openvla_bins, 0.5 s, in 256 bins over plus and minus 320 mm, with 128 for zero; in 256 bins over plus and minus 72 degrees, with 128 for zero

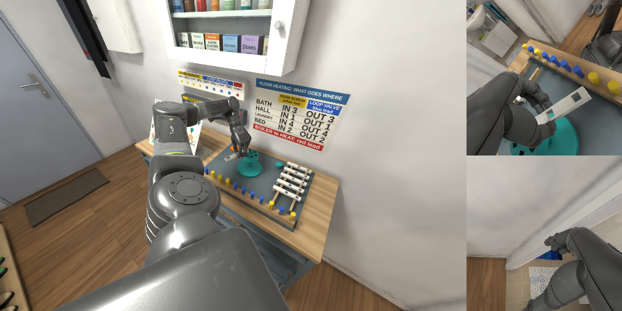R 573 29 9, -1 76 65, 90 -27 33, 96, tips 15 -12 123, 21 106 124, 4 106 125, -13 107 122, -28 104 102. L 24 -11 751, 0 76 65, -53 -55 64, 15, tips 15 -32 124, 23 -62 125, 6 -62 124, -10 -42 56, -22 -42 51. Base. Head 65 40. Camera 637, 0 -76 -65

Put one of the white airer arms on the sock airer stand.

128 128 128 128 128 128 255 128 128 128 128 128 128 128 128 128 128 128 128 128 128 128 129 129 129 125 130 129 1 128 128 128 128 128 128 128 128 128 128 128 128 128 128 128 128 128 128 128 128
